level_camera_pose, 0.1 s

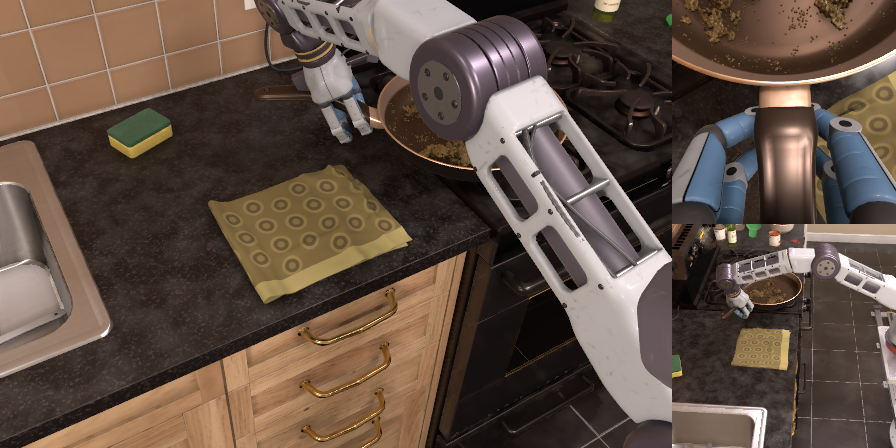R 46 683 933, 41 91 2, 4 0 -100, 0, tips 19 -8 143, 18 3 143, -18 4 145, -18 -5 145. Base. Camera 772, 1 69 72, 100 -2 0
R511671483541591502504500400000t500500500i500500500m500500500r500500500 B500500500

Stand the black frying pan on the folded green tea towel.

R503670476544590504509500400000t501526483i499466476m500461467r500539468
